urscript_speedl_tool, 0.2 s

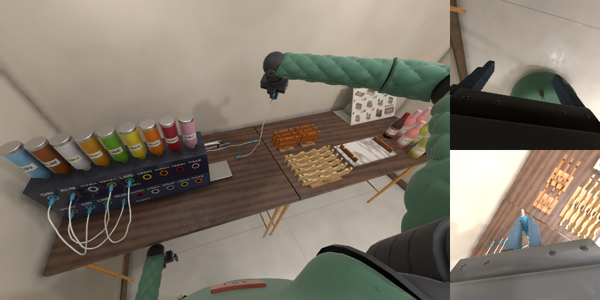R 241 431 777, 25 87 43, 87 0 -50, 12. L -343 1181 215, 0 100 0, 96 0 28, 110. Base. Camera 1610, 0 72 69, 100 0 0

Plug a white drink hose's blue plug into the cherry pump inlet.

speedl(in_tool([-0.085, 0.044, -0.053, 0.33, 0.00, -0.53]), a=5) # right
rq_move(255) # right
speedl(in_tool([0.000, 0.000, 0.000, 0.00, 0.00, 0.00]), a=5) # left
rq_move(0) # left
set_base([0.000, 0.000, 0.00])
